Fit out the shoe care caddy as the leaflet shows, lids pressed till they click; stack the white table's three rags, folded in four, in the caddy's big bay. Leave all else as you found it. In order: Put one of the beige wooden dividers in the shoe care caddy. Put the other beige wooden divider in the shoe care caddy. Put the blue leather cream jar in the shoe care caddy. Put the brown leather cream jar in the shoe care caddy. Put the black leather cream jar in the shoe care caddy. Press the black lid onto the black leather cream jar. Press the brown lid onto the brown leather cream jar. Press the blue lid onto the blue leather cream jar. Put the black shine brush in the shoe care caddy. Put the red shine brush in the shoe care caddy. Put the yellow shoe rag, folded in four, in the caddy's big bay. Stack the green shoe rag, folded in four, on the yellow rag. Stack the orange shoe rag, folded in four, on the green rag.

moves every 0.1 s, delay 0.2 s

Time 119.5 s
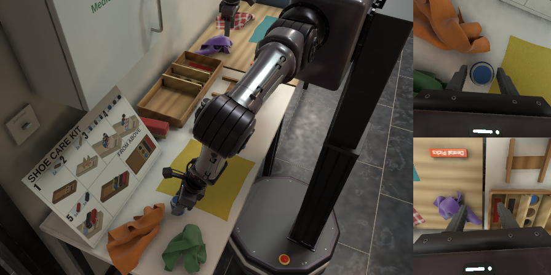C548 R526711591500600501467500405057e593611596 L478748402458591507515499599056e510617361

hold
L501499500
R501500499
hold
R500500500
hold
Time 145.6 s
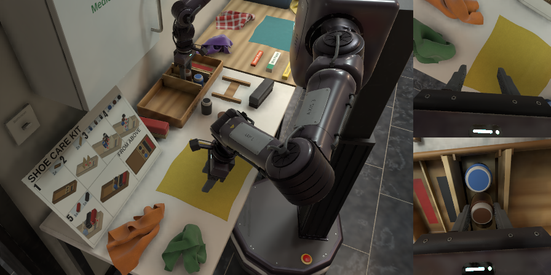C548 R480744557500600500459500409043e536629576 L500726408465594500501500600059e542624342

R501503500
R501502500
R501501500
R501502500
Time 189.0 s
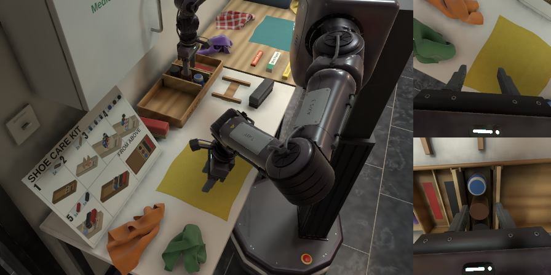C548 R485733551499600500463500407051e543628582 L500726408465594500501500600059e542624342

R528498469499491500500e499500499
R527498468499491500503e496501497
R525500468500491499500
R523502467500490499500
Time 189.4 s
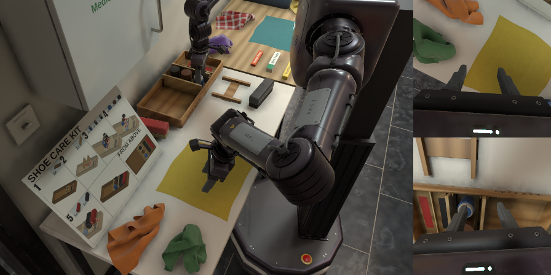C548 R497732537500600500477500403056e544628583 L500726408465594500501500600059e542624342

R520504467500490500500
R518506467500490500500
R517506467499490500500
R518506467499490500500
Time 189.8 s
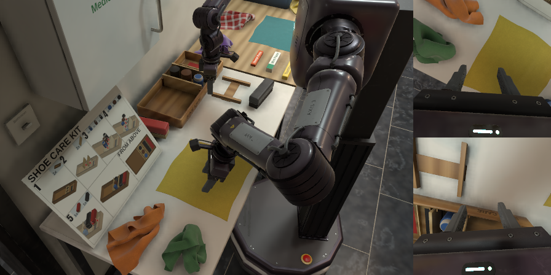C548 R507733523500600500492500400059e540631580 L500726408465594500501500600059e542625342

R518506467500490500500
R517506467500490500500e481509476
R517506467500490500500e482509475
R517506467500490501500e484511474
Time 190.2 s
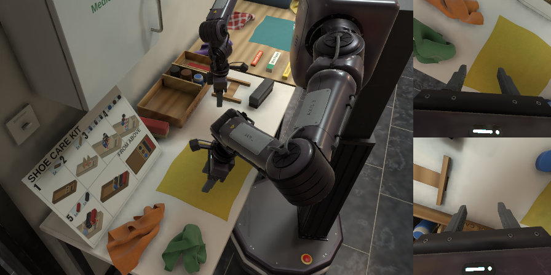C548 R514736508501600500507500400059e533636572 L500726408465594500501500600059e542625342

R518506467500490500500e484511471
R518506467500490500500
R517506468499490500500
R517506467499490500500
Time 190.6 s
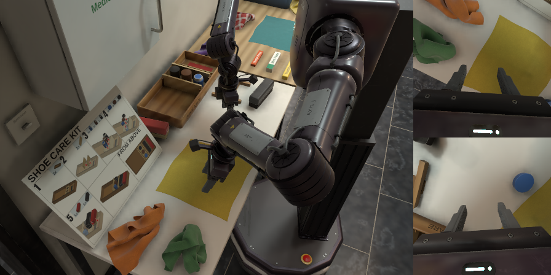C548 R522739493500600500523500403059e526640560 L500726408465594500501500600059e542624342

R516506468500491500500
R515507472500492500500
R512510479500493500500
R508514487500496500500
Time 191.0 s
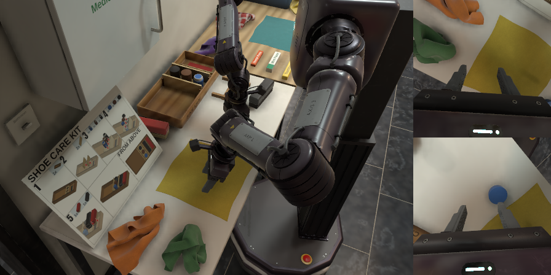C548 R529742478501600500537500407059e521646546 L500726408465594500501500600059e542624342

R504515494e500505491
R502513500499499501500
R501507501
R501503501500500500500
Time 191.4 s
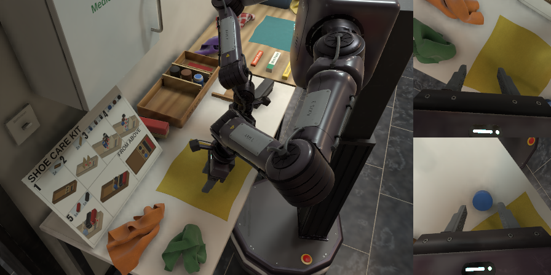C548 R532748471501600500543500410059e520650538 L500726408465594500501500600059e542624342

hold
hold
hold
hold
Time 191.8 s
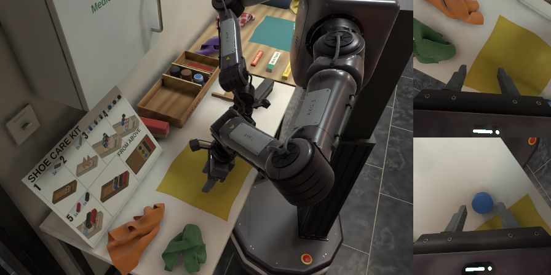C548 R532750471500600500544500410059e521651538 L500726408465594500501500600059e542624342

R501501501
R501502501
R501505500
R501508500500500500503
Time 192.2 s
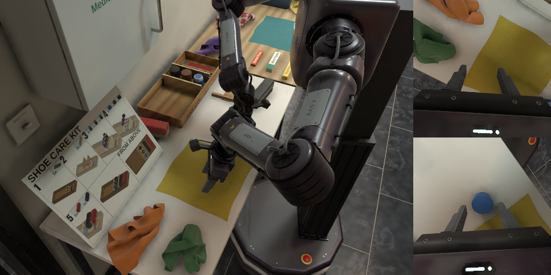C548 R532750471500600500544500410059e521651538 L500726408465594500501500600059e542624342

R502509500
R502509500
R501507501
R501503501500500500496
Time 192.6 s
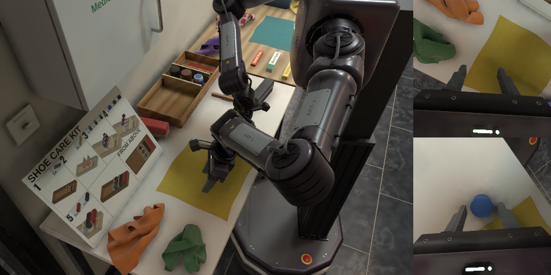C548 R533754470501600500544500410059e522652537 L500726408465594500501500600059e542624342

hold
R501500500
R501500500499500500506
hold
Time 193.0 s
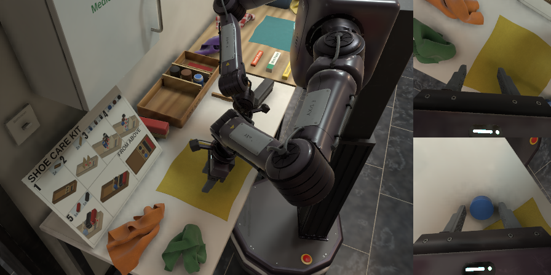C548 R533755471501600500544500410061e522653537 L500726408465594500501500600059e542624342

hold
hold
R501499501500500500460
R501499501500500500460
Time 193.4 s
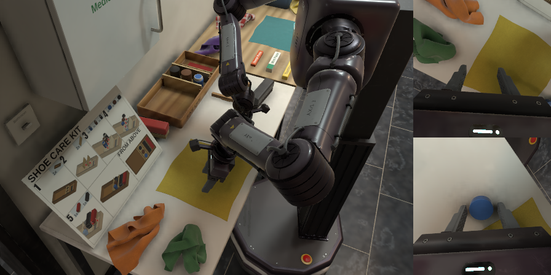C548 R533755470501600499544499410058e522653537 L500726408465594500501500600059e542624342

R501499501500500501460
R501500501500500501490
R501500501500500500490
R501500501500500500490
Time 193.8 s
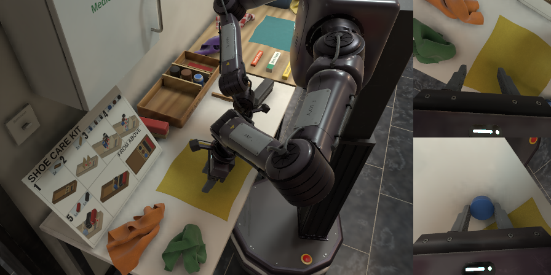C548 R533755470500600500544500410044e522653537 L500726408465594500501500600059e542624342

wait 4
R501498500
R500496500
R500491501
R501485502
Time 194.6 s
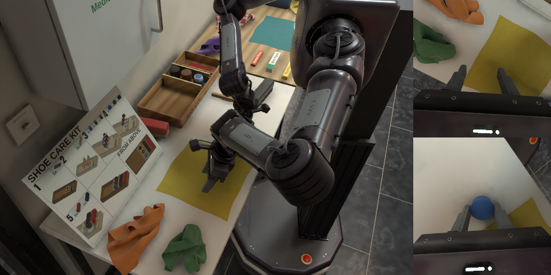C548 R533755470500600500544500410043e522653537 L500726408465594500501500600059e542624342

R499481504500501500500
R497479507500503500500e495488507
R494481517500505500500
R489485527500508500500
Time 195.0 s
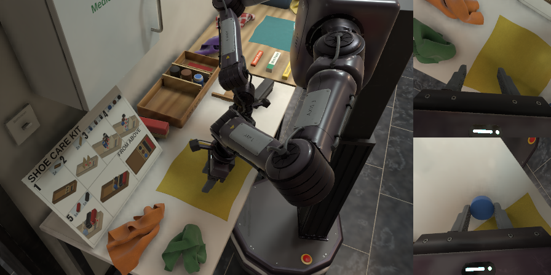C548 R532748472500600499543499410043e521651539 L500726408465594500501500600059e542624342

R485487534500511500500
R484489537500512500500
R484489537500511500500
R484489537500511500500e513483532
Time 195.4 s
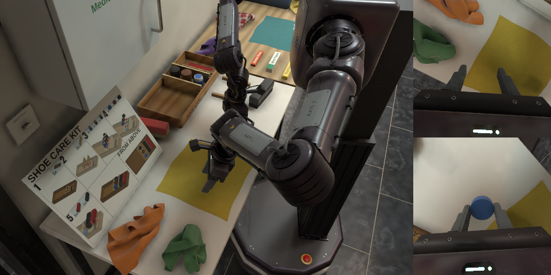C548 R526741484500600500530500405043e522645551 L500726408465594500501500600059e542625342

R484489538500512500500e514481530
R484490538500512500500e517485529
R484490538500512500500
R483489538501512500500
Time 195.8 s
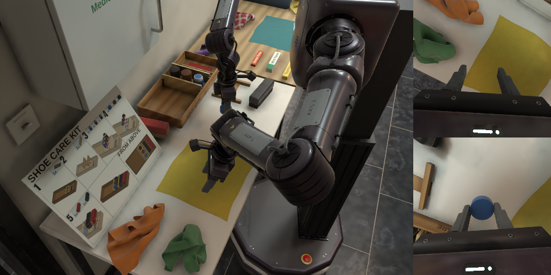C548 R519737500500600499512499401043e529638566 L500726408465594500501500600059e542624342

R483489538501512500500
R484490538500512500500
R483491538500512500500
R484494538500512500500e515490513
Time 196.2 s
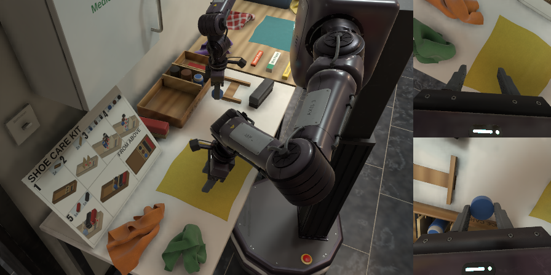C548 R511732517500600500493500400043e537632577 L500726408465594500501500600059e542624342

R484497538500512500500e513490511
R483499538500512500500
R483500538500512500500
R484501536500511500500
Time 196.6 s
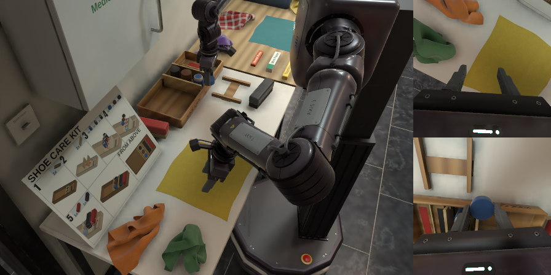C548 R503730534501600499475500403043e545628584 L500726408465594500501500600059e542624342

R485503529501509500500
R487505521501506501500
R490507512
R493508505500501500500
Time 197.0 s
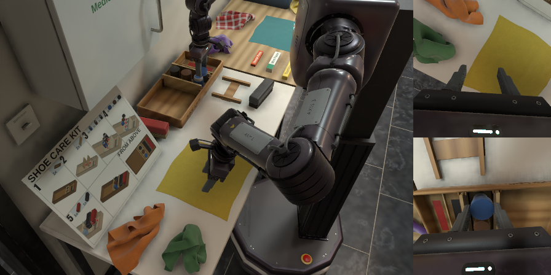C548 R496731549501600500460500408043e549627586 L500726408465594500501500600059e542624342

R497509501
R500508500
R501504500
R501501500
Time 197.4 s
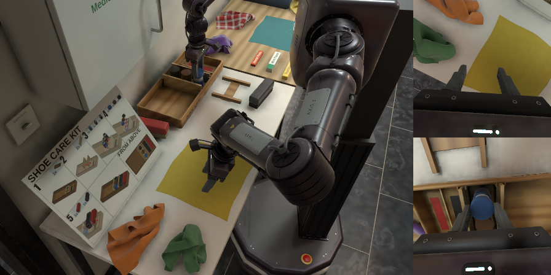C548 R493735551501600500459500409043e547629585 L500726408465594500501500600059e542624342

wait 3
R501500499
hold
R501501500
R500502500
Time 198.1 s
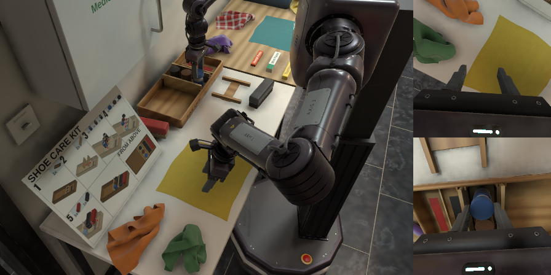C548 R493736551501600500459500409043e547629585 L500726408465594500501500600059e542624342

R501502500
R501502500
R501502500
R501502500
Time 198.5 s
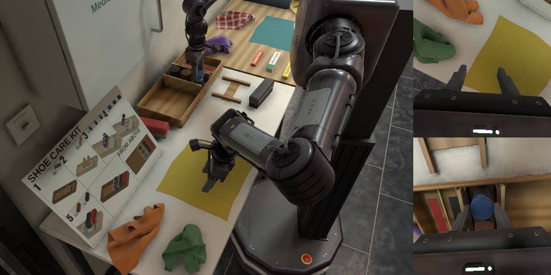C548 R493737551501600500459500409043e547630584 L500726408465594500501500600059e542624342

R501502500
R501502499
R501502499
R501502500
